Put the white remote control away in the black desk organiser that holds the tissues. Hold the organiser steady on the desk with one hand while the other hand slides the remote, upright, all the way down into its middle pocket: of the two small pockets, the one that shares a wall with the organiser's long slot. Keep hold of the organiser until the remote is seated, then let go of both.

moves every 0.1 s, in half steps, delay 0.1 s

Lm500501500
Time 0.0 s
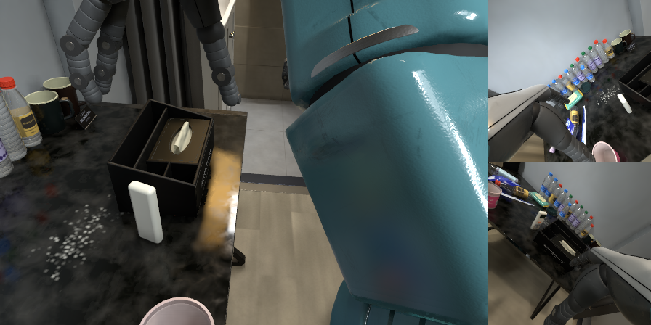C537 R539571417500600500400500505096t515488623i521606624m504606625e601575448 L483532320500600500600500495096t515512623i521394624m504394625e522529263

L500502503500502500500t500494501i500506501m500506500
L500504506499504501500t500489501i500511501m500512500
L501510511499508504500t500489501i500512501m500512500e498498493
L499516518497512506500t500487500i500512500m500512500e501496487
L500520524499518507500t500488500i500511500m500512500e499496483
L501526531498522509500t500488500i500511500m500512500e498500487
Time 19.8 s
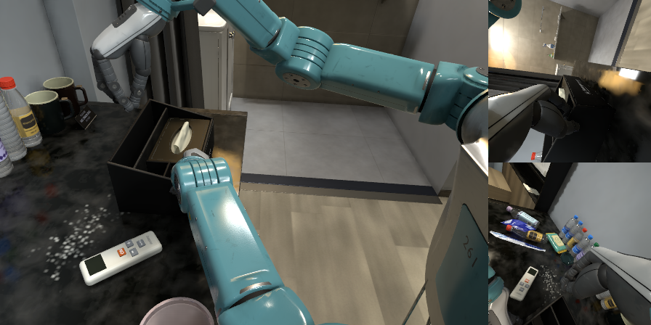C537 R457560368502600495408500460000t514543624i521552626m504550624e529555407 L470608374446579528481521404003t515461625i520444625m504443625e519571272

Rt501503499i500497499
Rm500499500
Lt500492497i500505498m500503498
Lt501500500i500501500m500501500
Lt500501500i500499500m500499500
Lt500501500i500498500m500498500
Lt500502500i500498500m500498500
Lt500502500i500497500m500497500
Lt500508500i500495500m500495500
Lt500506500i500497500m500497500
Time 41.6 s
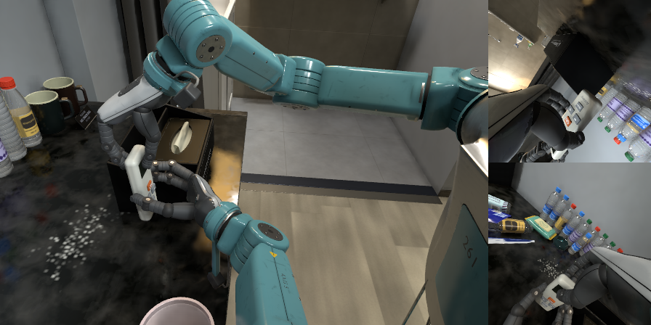C537 R459579355500600497400500505018t516529624i521561625m504561625e528565402 L461594355401485504496499400044t516480624i521420625m504421624e517571263

Rt502515496 Lt502474493i500523495m501512498
Rt501512497i500492497m500496498 Lt502477495i499518497m500510499
Rt501510498i499493498m500497499 Lt501482496i499514498m500507499
Rt501508498i499494498 Lt501486497i499510498m500505499
Rt501508498i499495498 Lt501489498i500508499m500504499
Rt501506498i500496498m500498499 Lt500494500i500504500m500502500
Rt501505499i500497499m500499499 Lt500499500i500501500m500501500
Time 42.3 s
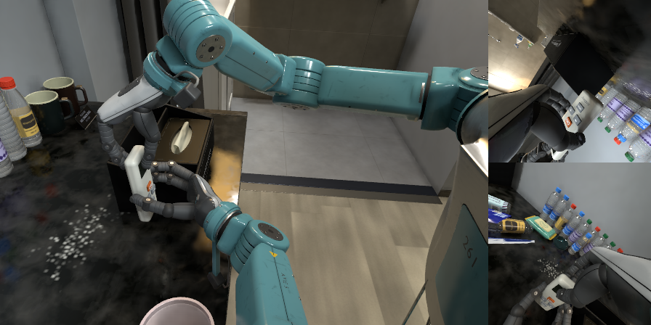C537 R459579355500600497400500505017t517529625i521561626m504561625e528565402 L461594356401485504496499400045t515482624i521422625m504422625e517571263

Rt501506499i500496499m500498499 Lt501500500i500499500m500499500
Rt501510498i500494499m500497499 Lt500501500i500498500m500498500
Rt502513497i500491498m500496499 Lt500501500i500498500m500498500
Rt502512497i500492498 Lt500502500i500497500m500497500
Rt501509498i499493498 Lt500509500i500492500m500492500
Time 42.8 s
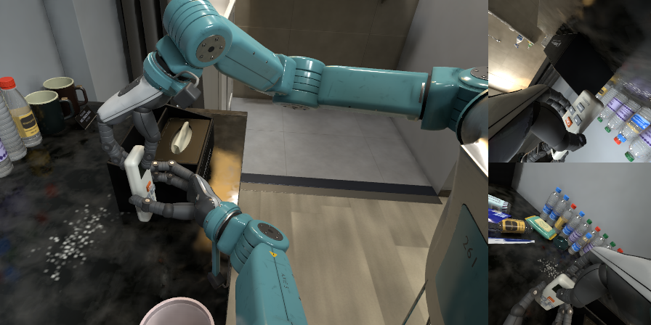C537 R459579355500600497400500505017t517529625i521561626m504561625e528565402 L461594356401485504496499400050t516484624i521419626m504420625e517571263

Rt501507498i499495498m500498499 Lt500510500i500492500m500492500
Rt500505498i499496498 Li500495500m500495500
Rt500504499i500496499m500499499 Lt500503500i499500500
Ri500497499 Li500501500
Rt501508498i500495499m501498499
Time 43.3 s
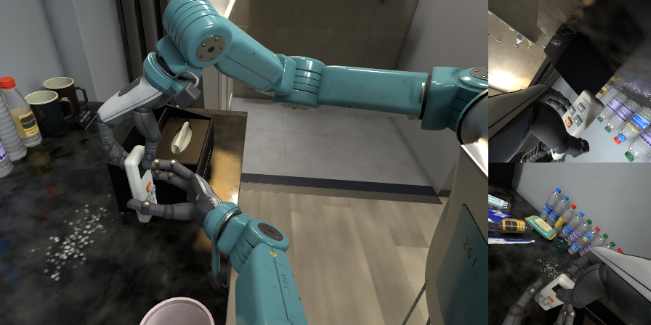C537 R459579355500600497400500505017t517529624i521561625m504560625e528565402 L461594355401485504496499400067t515494625i521412626m504413625e517571263

Rt501512497i500493498m501497499
hold
hold
Rt501510498
hold
